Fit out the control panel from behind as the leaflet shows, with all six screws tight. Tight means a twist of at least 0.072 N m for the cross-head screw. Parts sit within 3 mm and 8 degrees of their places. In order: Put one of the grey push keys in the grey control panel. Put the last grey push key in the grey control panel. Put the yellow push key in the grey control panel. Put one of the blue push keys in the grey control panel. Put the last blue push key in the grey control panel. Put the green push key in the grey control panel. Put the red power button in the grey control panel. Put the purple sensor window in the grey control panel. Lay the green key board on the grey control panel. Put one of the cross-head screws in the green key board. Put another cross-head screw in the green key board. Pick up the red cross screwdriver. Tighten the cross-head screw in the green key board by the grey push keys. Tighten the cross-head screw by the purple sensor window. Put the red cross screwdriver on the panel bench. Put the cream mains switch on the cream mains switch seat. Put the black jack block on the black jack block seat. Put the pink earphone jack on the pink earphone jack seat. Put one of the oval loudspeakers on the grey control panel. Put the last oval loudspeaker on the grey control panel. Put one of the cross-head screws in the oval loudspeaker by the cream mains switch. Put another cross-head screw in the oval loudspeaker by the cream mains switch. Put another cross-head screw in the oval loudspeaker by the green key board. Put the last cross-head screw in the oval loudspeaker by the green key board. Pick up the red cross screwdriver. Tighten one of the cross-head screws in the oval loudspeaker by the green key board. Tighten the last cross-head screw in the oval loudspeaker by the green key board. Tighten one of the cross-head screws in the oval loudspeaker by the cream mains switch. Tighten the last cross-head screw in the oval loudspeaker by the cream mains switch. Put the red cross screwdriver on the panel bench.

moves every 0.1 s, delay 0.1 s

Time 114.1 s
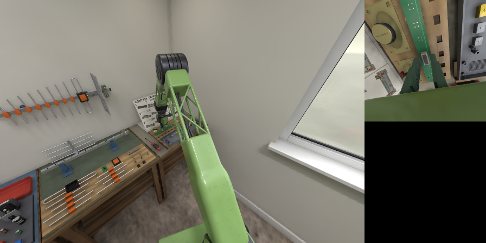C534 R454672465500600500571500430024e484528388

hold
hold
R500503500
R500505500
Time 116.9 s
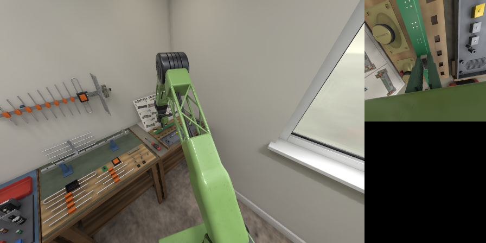C534 R455670464500600500570500429012e485527387

R514492496
R525497494
R531499493
R531498493
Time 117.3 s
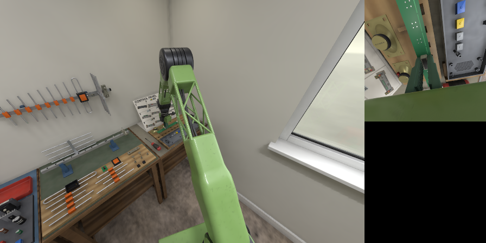C534 R463668461500600500570500429012e489523385

R531498494
R531499494
R531500494
R529499494
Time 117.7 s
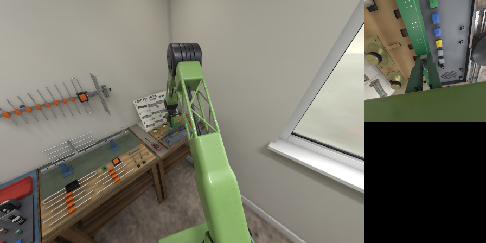C534 R478667458500600500570500429012e499518384

R521503496
R512508498
R508510500
R508508500
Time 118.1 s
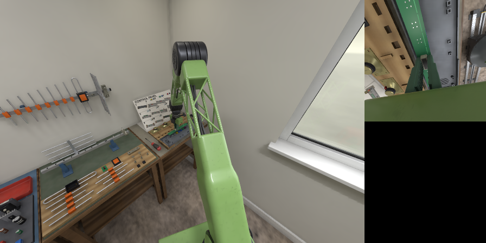C534 R485670457500600500570500429012e503518385

R505505499
hold
hold
R500500500
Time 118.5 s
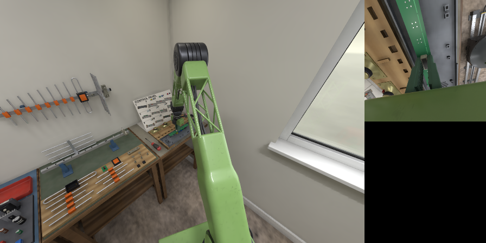C534 R487671457500600500570500429012e504519385

hold
R501501500
R501503499
hold
R500502500
R500502500
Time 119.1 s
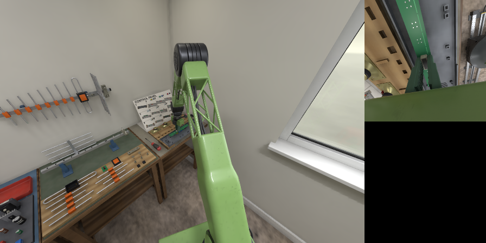C534 R487672457500600500570500429012e504519386

R500503500
R500502500
R500503500
hold
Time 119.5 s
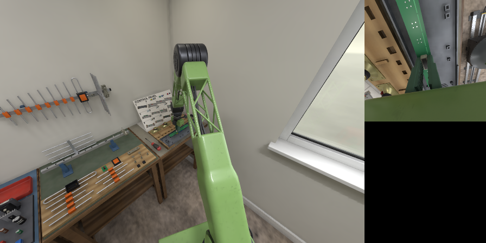C534 R487673457501600500571500429012e504520386

R500502500500500500500
R500502499
R500502500
R500502500
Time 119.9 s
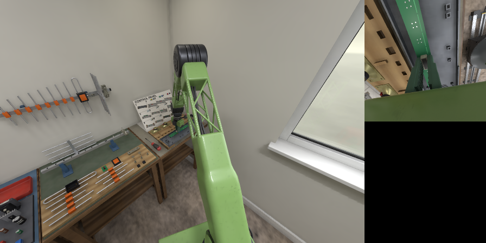C534 R487674456500600500571500429012e504520387

hold
R500500500
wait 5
R500500500500500500514
R500499500500500500509
hold
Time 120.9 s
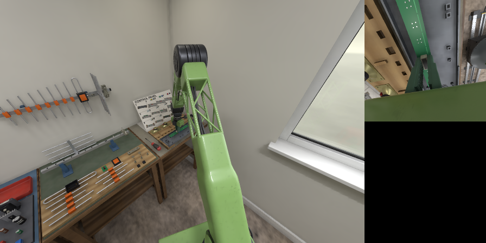C534 R487674456500600500571500429020e504520387

hold
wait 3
R500494500
R500488501
R500484506
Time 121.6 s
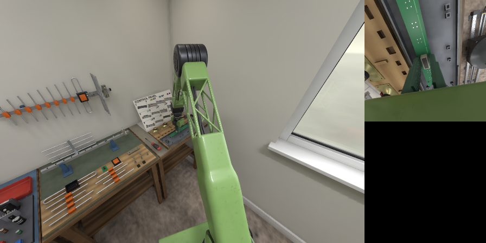C534 R487672457500600500571500429021e504518385

R499484514500500500503
R498490527500500500503
R497498538500500500496
R497503543
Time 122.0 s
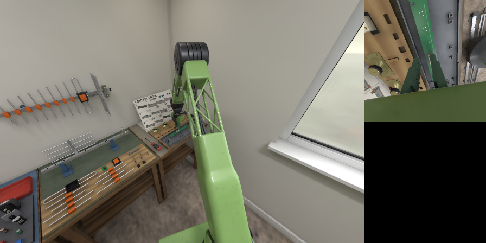C534 R486666466500600500571500429024e504521389

R497502543
R498501544
R498502544
R498502544
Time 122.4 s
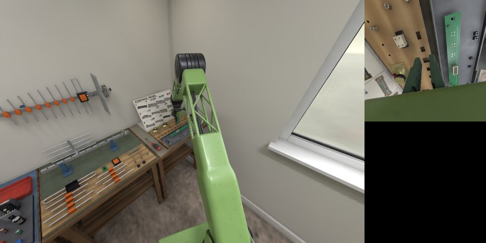C534 R485667483500600500571499429018e504530396

R497502544
R497503543500500501503
R497503540
R498508528501500500497
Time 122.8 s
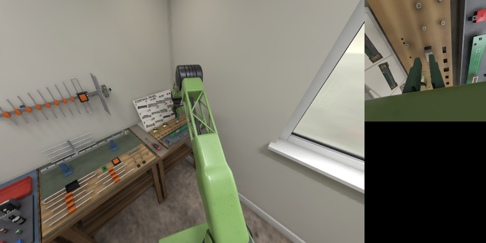C534 R484668502500600499571500429019e504543406

R498512515
R498513509
R499513508
R500508505
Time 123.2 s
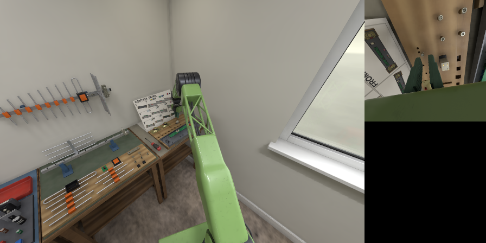C534 R483673511500600500571500429016e503554413

hold
hold
R499502500
R499504500
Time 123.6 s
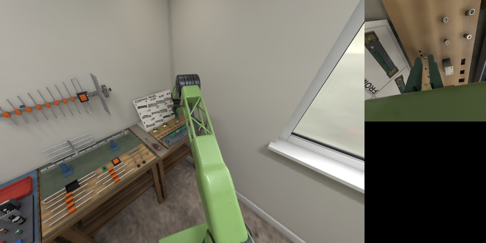C534 R483675512500600500571500429016e503555413

R500505500
R500505500
R500505500
R499505500
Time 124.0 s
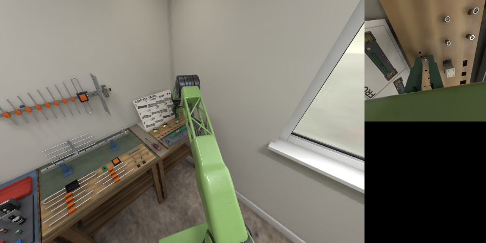C534 R483677512500600500571500429016e503556414

hold
hold
hold
R501500500
R502500500
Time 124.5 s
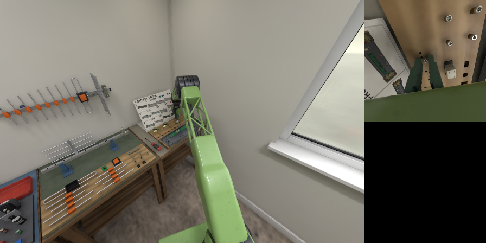C534 R483677512500600500571500429016e503556414

hold
hold
hold
R500500500500500500484
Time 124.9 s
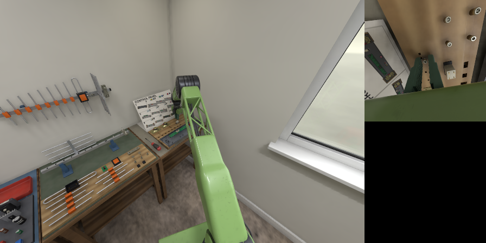C534 R484677512500600500571500429016e503556414

hold
hold
hold
hold
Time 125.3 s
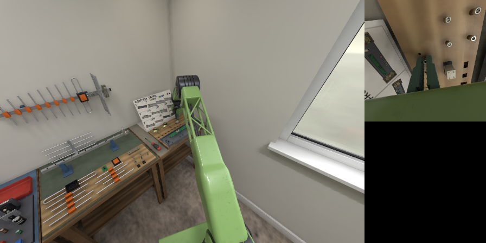C534 R484677512500600500571500429008e503556414

hold
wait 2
R500493500
R501486499
R504479494
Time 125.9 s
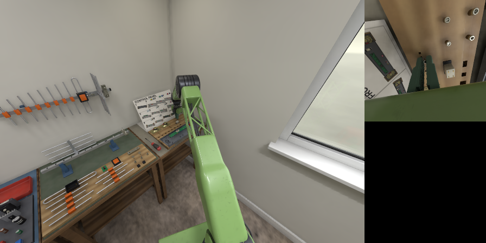C534 R484674512500600500571500429008e504554413

R509477488
R516483479
R522494472
R523500469
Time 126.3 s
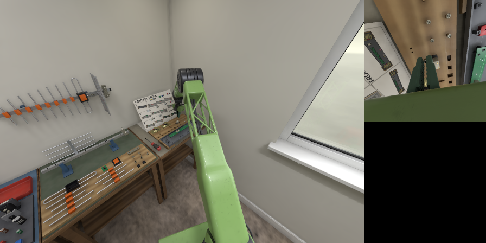C534 R490668503500600501571501429008e508543407

R522499469
R522500469
R524500469
R524499469
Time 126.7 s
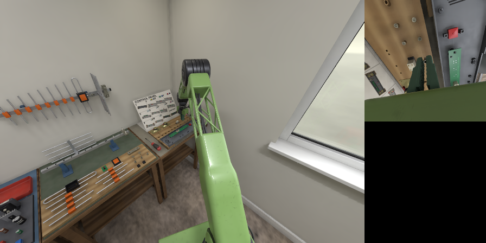C534 R500668489500600501571501429008e514532400

R521499471
R513502480
R507505490
R504507496
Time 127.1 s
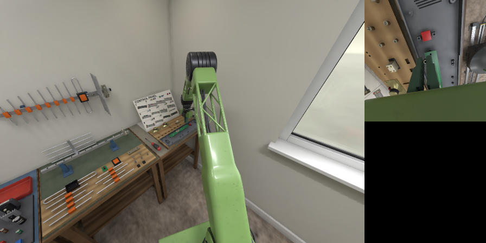C534 R507669480500600500571500429008e517527396

R504506497
R503506496
R503505495
R502503497
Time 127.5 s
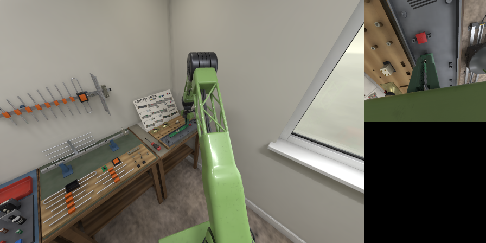C534 R508671478500600500571500429008e518527396

hold
hold
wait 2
R500501500
hold
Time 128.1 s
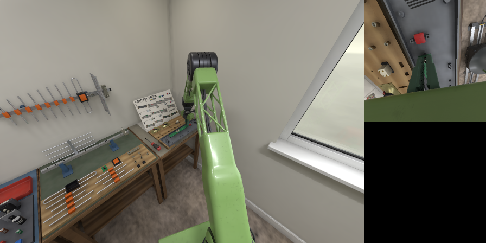C534 R508672478500600500571500429008e518527396

R500502500
R500502500
hold
R500501500
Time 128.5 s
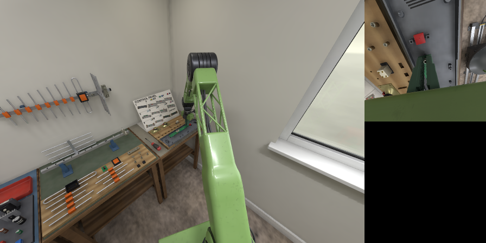C534 R508672478500600500571500429008e518528397

hold
R500501500
R500501500
hold
R500501500
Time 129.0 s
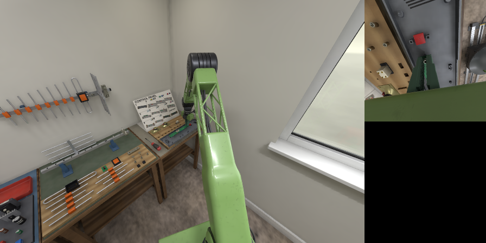C534 R508673478500600500571500429008e518528397

R500501500
hold
R500501500
hold
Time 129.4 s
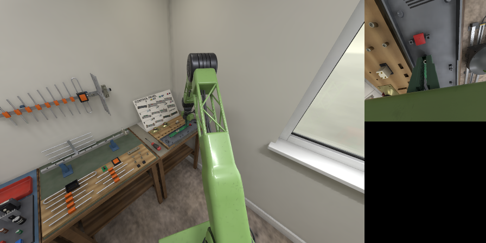C534 R508673478500600500571500429008e518528397

hold
hold
R500500500500500499514
R500500500500500499508
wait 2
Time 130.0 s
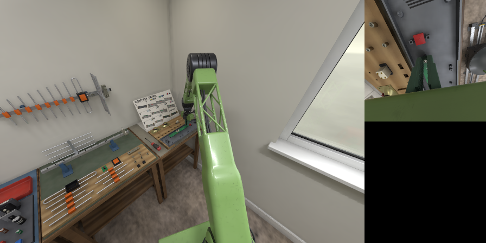C534 R508673478501600500571500429016e517528397

hold
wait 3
R500498500
R500494500
R500492500
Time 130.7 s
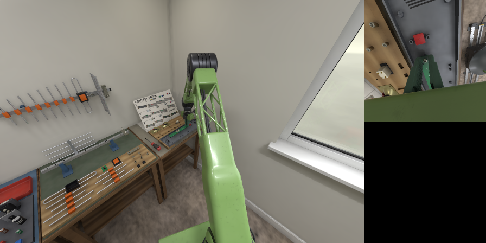C534 R508672478501600500571500429016e518528396

R500493500
R500496500
hold
hold
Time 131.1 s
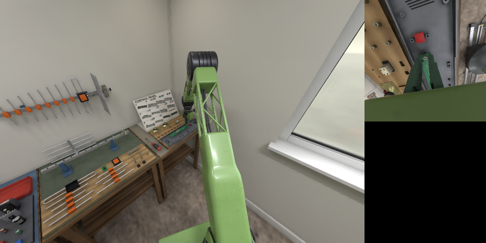C534 R508670478501600500571500429016e518527395

R495500518500499501500
R491501536
R490503542
R491501539
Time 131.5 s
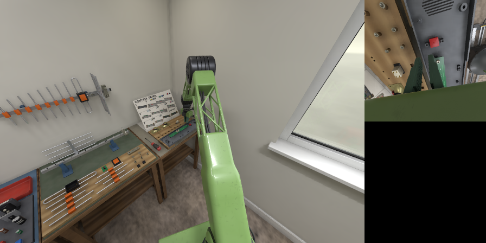C534 R506670491500600500571500430016e516534402

R494504527
R497508514
R498508507
R498509506
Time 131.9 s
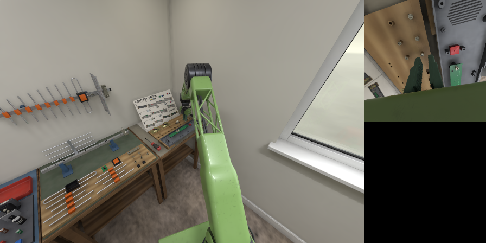C534 R504673499500600500571500430016e515541407

R499509504
R500507502
R501506500
R500506500
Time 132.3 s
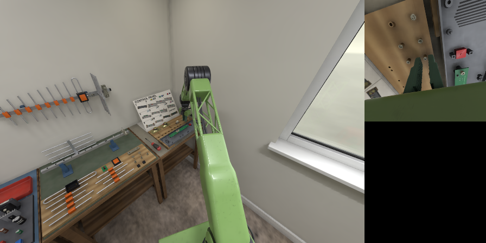C534 R503676500500600500571500430016e515543408

R500503500
hold
hold
hold
R500500500500500501484
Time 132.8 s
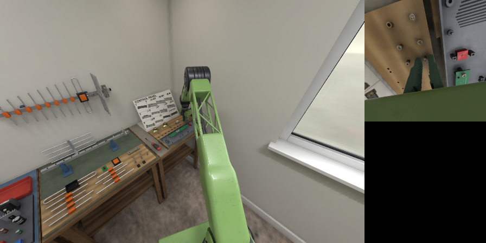C534 R503677500500600500571500430016e515544409

hold
hold
hold
hold
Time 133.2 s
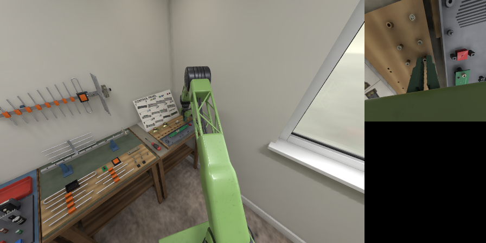C534 R503677500499600500571501430008e515544409

hold
R500497500
R500494500
R500492500
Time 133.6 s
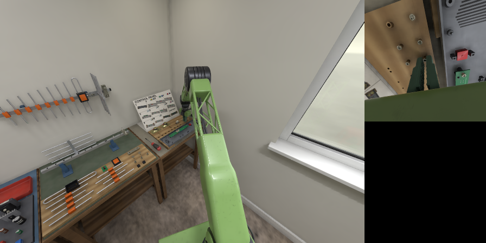C534 R503676500499600500571501430008e515543408

R499491500
R498485496
R495480489
R488485476
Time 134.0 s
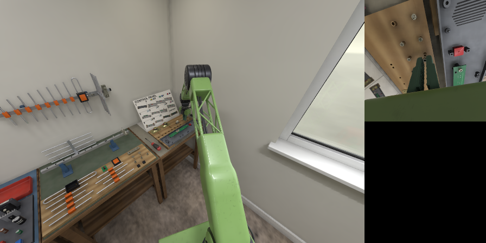C534 R503671499499600500571501430008e515538405

R481495465
R478499460
R478499459
R479500459499501500500
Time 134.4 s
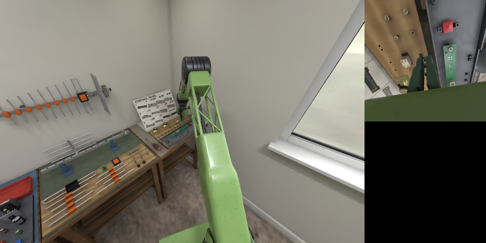C534 R494668484499600501571501430007e509528396

R478500459
R478499460
R478498460
R478499461
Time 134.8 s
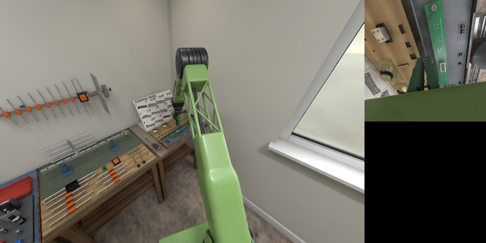C534 R485668466499600500571501429007e503520387

R478499460
R479499460
R480499462
R487503475
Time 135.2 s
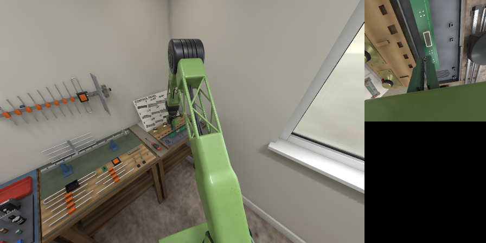C534 R475667448499600500571501429007e496513378

R494505489
R497507496
R497506496
R498506496
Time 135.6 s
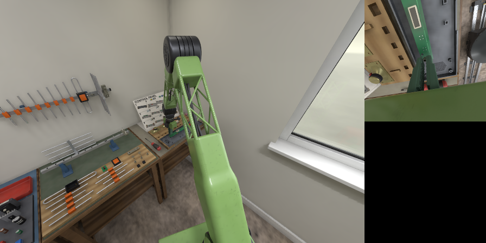C534 R472670443499600500571500429007e495514377

R498505496
R498503498
hold
hold
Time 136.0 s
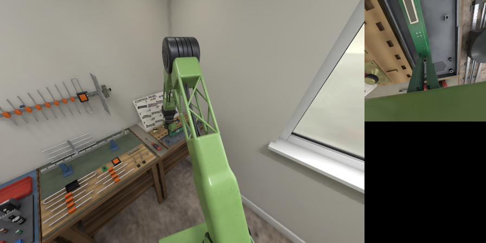C534 R471671441499600500571500429007e494514378

R501500500
hold
R500500499
R500501499501500499500
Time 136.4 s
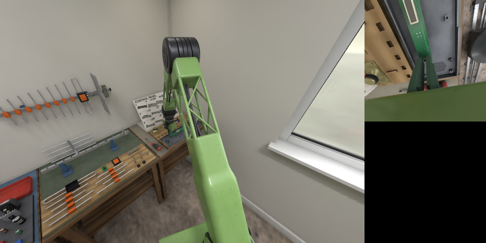C534 R471672441499600500571500429007e494514378

R500501499
R500501499
hold
R500501500
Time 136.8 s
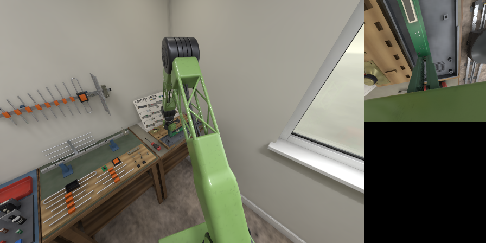C534 R471672441500600501571500429007e493514378

R500502500
hold
R500501500
R500501500
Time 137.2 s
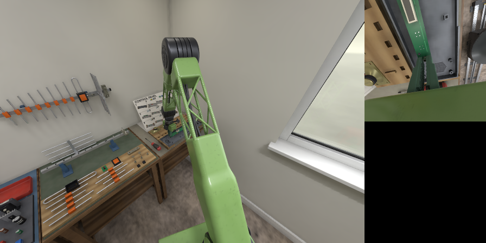C534 R471672441500600501571500429007e493514378

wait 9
R500500501
hold
hold
R500501500
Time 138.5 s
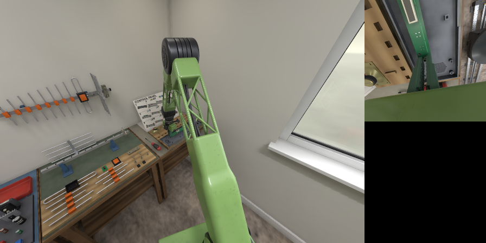C534 R471673441500600501571500429007e493515378

hold
R500501500
R500501500
hold
R500501500
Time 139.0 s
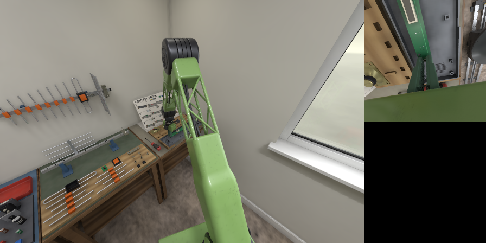C534 R471673441500600501571500429007e493515378

R500500500
hold
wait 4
R500500500500500500515
R500499500500500500508
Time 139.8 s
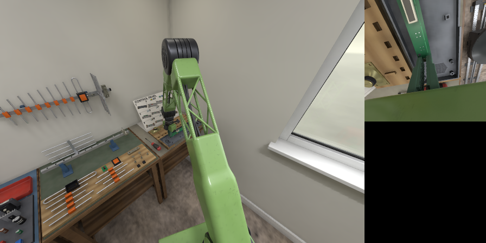C534 R471673441500600501571500429010e493515379

hold
hold
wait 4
R500495500
R500490500500500500504
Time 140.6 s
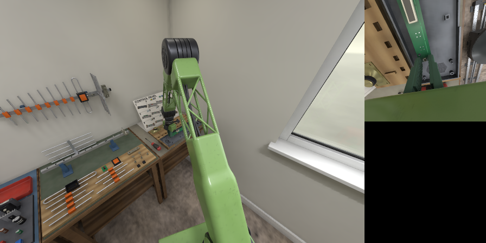C534 R471673441500600501571500429016e493515378

R500485500
R500485500
R500491500
R500497500
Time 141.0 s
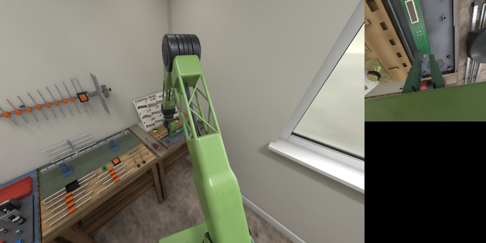C534 R471667441500600501571501429020e494512375

R500500500
hold
hold
hold
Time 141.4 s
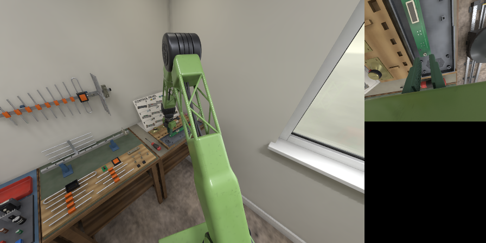C534 R471667441500600501571500429020e494511375

hold
R500498500
R500491500e500491500
R500483500e500483501
R500477500e500478500
